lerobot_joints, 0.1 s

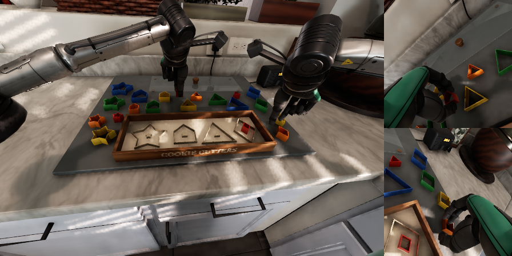R joints 146 72 -119 130 -106 105 -71, 429 -297 80, 1 0 -100, 51 -86 1, 26, tips 15 27 124, 24 68 126, 6 67 125, -10 40 66, -21 39 59. L joints 107 8 -81 74 60 -86 62, 603 -41 83, -1 1 -100, -100 4 1, 18, tips 16 -31 124, 24 -64 125, 6 -64 125, -10 -42 56, -22 -42 51. Torso joints 177. Base. Head -11 31. Camera 164 10 316, 72 -17 -67, -18 -98 6
{"right_j1.pos": 145.6, "right_j2.pos": 71.7, "right_j3.pos": -119.3, "right_j4.pos": 129.6, "right_j5.pos": -106.2, "right_j6.pos": 105.0, "right_j7.pos": -70.8, "right_grip.pos": 27, "right_thumb_x.pos": 15.2, "right_thumb_y.pos": 26.9, "right_thumb_z.pos": 124.0, "right_index_x.pos": 24.1, "right_index_y.pos": 68.3, "right_index_z.pos": 125.7, "right_middle_x.pos": 6.4, "right_middle_y.pos": 67.1, "right_middle_z.pos": 125.1, "right_ring_x.pos": -9.8, "right_ring_y.pos": 40.2, "right_ring_z.pos": 66.2, "right_little_x.pos": -21.0, "right_little_y.pos": 39.4, "right_little_z.pos": 59.2, "left_j1.pos": 107.3, "left_j2.pos": 8.4, "left_j3.pos": -80.8, "left_j4.pos": 74.5, "left_j5.pos": 59.7, "left_j6.pos": -85.9, "left_j7.pos": 62.0, "left_grip.pos": 18, "left_thumb_x.pos": 15.5, "left_thumb_y.pos": -31.4, "left_thumb_z.pos": 123.9, "left_index_x.pos": 24.1, "left_index_y.pos": -64.0, "left_index_z.pos": 125.0, "left_middle_x.pos": 6.4, "left_middle_y.pos": -63.9, "left_middle_z.pos": 124.9, "left_ring_x.pos": -10.0, "left_ring_y.pos": -42.0, "left_ring_z.pos": 56.1, "left_little_x.pos": -21.8, "left_little_y.pos": -41.8, "left_little_z.pos": 51.1, "t1.pos": 177.3, "forward.pos": 0.0, "left.pos": 0.0, "turn_left.pos": 0.0, "pan.pos": -10.6, "tilt.pos": 31.5}

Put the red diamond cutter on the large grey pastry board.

{"right_j1.pos": 144.0, "right_j2.pos": 61.6, "right_j3.pos": -118.3, "right_j4.pos": 127.1, "right_j5.pos": -101.4, "right_j6.pos": 103.4, "right_j7.pos": -63.7, "right_grip.pos": 29, "right_thumb_x.pos": 15.3, "right_thumb_y.pos": 25.2, "right_thumb_z.pos": 123.8, "right_index_x.pos": 24.1, "right_index_y.pos": 68.3, "right_index_z.pos": 125.7, "right_middle_x.pos": 6.4, "right_middle_y.pos": 67.7, "right_middle_z.pos": 125.6, "right_ring_x.pos": -9.8, "right_ring_y.pos": 40.2, "right_ring_z.pos": 66.4, "right_little_x.pos": -20.7, "right_little_y.pos": 39.4, "right_little_z.pos": 59.2, "left_j1.pos": 107.3, "left_j2.pos": 3.7, "left_j3.pos": -80.8, "left_j4.pos": 61.6, "left_j5.pos": 59.8, "left_j6.pos": -80.3, "left_j7.pos": 54.5, "left_grip.pos": 3, "left_thumb_x.pos": 16.8, "left_thumb_y.pos": -43.9, "left_thumb_z.pos": 120.6, "left_index_x.pos": 22.8, "left_index_y.pos": -58.2, "left_index_z.pos": 123.8, "left_middle_x.pos": 6.2, "left_middle_y.pos": -57.9, "left_middle_z.pos": 122.6, "left_ring_x.pos": -10.5, "left_ring_y.pos": -41.6, "left_ring_z.pos": 56.6, "left_little_x.pos": -21.2, "left_little_y.pos": -41.1, "left_little_z.pos": 51.5, "t1.pos": 177.6, "forward.pos": 0.0, "left.pos": 0.0, "turn_left.pos": 0.0, "pan.pos": -10.5, "tilt.pos": 31.5}
